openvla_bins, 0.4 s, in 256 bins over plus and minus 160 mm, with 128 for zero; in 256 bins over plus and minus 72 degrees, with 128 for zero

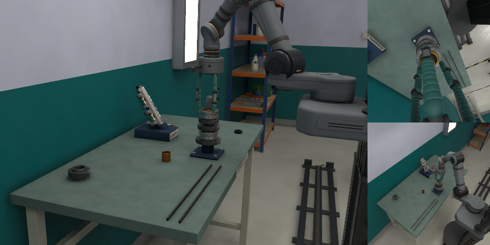R 103 -65 1495, -2 97 25, 99 6 -16, 66. Base. Camera 516, 2 -97 -25

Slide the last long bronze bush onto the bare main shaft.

128 124 127 128 128 128 141 128 128 128
